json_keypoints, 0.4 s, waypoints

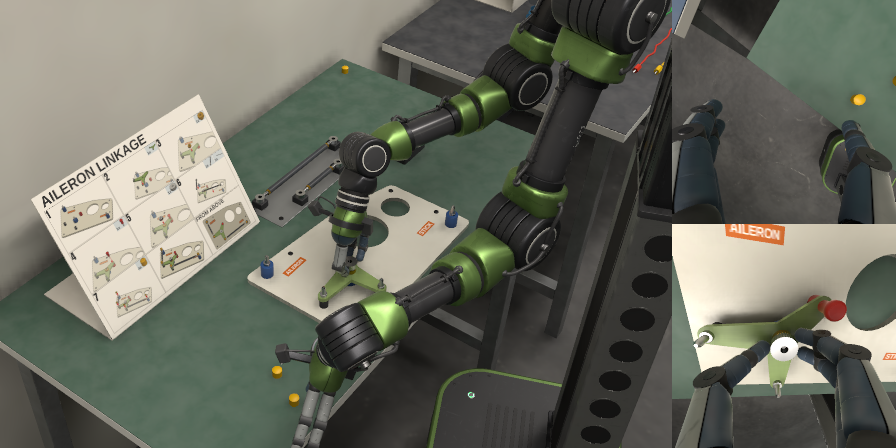R 438 155 63, -2 -11 -99, -19 -97 12, 28, tips 0 -24 145, 12 20 147, -12 22 147. L 413 564 108, 23 24 -94, 16 -97 -20, 126, tips 0 75 145, 12 -74 147, -12 -74 147. Base. Camera 196 1390 1270, 16 -73 -66, -97 -24 2
{"right": {"points": [440.1, 168.4, 182.1, 442.3, 178.2, 60.1, 433.1, 131.4, 65.7], "thumb": [0.0, -24.1, 145.5], "index": [11.5, 20.3, 146.7], "middle": [-11.5, 21.7, 146.6]}, "left": {"points": [385.4, 535.2, 221.2, 424.8, 493.0, 93.1, 401.6, 634.2, 122.8], "thumb": [0.0, 75.2, 145.4], "index": [11.5, -74.1, 146.5], "middle": [-11.5, -74.1, 146.5]}, "base": [0.0, 0.0, 0.000]}

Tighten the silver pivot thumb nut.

{"right": {"points": [426.6, 164.1, 182.8, 416.7, 173.5, 60.6, 456.6, 137.9, 66.4], "thumb": [0.0, -25.7, 145.0], "index": [11.5, 24.4, 146.7], "middle": [-11.5, 24.8, 146.6]}, "left": {"points": [385.4, 535.4, 221.0, 424.8, 493.3, 92.9, 401.5, 634.4, 122.7]}, "base": [0.0, 0.2, 0.000]}
